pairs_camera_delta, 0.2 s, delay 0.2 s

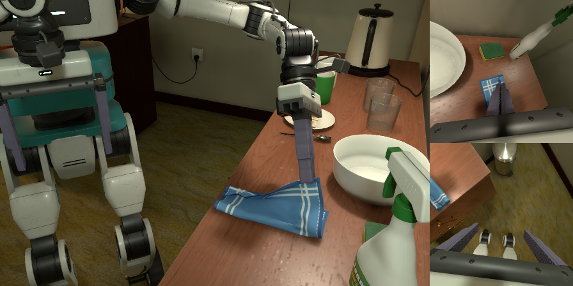R -253 17 651, 0 86 51, -93 19 -32, 128. L 174 63 720, 6 99 -12, -49 -7 -87, 2. Camera 1315, 0 -86 -51

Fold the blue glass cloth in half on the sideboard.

R: position x=+0 y=+0 z=+0 | L: position x=+11 y=+5 z=+11 rotation rx=-3.3 ry=-5.4 rz=-1.8 grip=+1
